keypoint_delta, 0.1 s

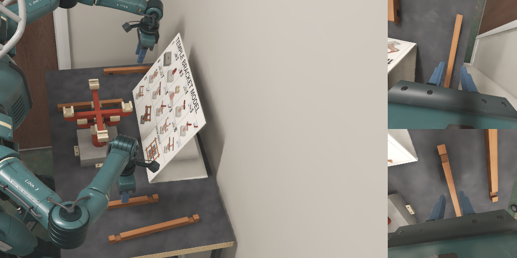R -65 1299 930, 0 100 0, 26 0 -96, 34. L -62 1283 1547, -21 98 -3, -18 -1 98, 38. Base. Camera 2200, 8 73 68, 99 -11 0

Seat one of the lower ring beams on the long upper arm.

R500500500 L500510502498501496502500497
